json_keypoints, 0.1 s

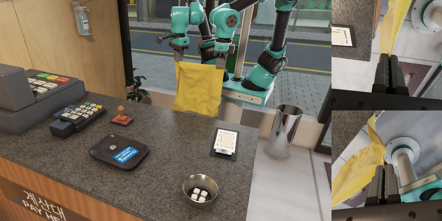R 588 -138 1114, 0 0 -100, -42 -91 0, 2. L 574 73 1113, 1 0 -100, -99 -14 -1, 2. Camera 1500 394 1423, -72 -48 -50, -55 83 -1
{"right": {"points": [588.0, -138.8, 1233.6, 592.3, -128.5, 1113.6, 583.2, -148.3, 1113.6]}, "left": {"points": [573.1, 73.7, 1232.7, 562.8, 71.8, 1112.6, 584.8, 74.9, 1112.8]}}

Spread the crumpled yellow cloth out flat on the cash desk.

{"right": {"points": [588.1, -138.7, 1233.4, 592.0, -129.4, 1113.4, 583.6, -147.5, 1113.4]}, "left": {"points": [573.0, 73.9, 1232.7, 563.8, 72.2, 1112.7, 583.6, 75.0, 1112.8]}}
